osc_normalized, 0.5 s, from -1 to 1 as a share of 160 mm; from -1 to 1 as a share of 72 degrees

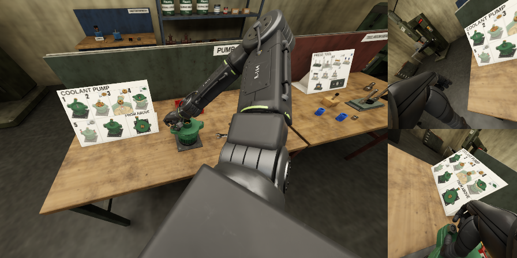R 440 -370 119, 7 5 -100, 100 6 8, 19, tips 14 16 90, 14 59 91, 5 37 61, -8 34 54, -18 33 47. L 559 103 305, 0 0 -100, -100 0 0, 81, tips 13 10 103, 18 -89 104, 3 -90 105, -11 -90 102, -24 -88 86. Base. Head -56 48. Camera 98 -66 599, 38 -56 -74, -83 -56 0

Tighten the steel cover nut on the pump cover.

[0.006, 0.017, 0.005, -0.072, -0.062, 0.777, 0.52, 0.000, 0.000, 0.000, 0.000, 0.000, 0.000, -0.002, 0.000, 0.006, 0.000, -0.001, 0.007, 0.001, 0.001, 0.007, -0.001, -0.002, 0.000, 0.000, 0.000, 0.000, -1.00, 0.000, 0.000, 0.000, 0.000, 0.000, 0.000, 0.000, 0.000, 0.000, 0.000, 0.000, 0.000, 0.000, 0.000, 0.000, 0.000, 0.000, 0.000, 0.000, 0.000]
